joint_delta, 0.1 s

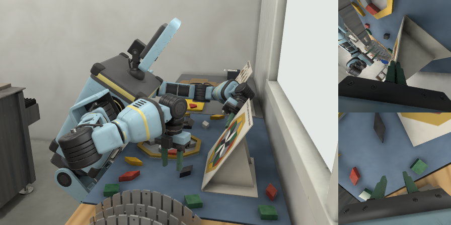R joints 149 81 -97 129 -75 102 -20, 366 -368 957, 0 0 -100, 94 -34 0, 44. L joints 113 19 -68 74 126 -72 -24, 548 -52 991, -29 -82 -50, 87 0 -50, 3. Torso joints 330. Base. Camera 534 -1294 1464, -18 93 -32, 98 19 1

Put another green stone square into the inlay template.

R483474494460476486456523 L501523495510512495490498
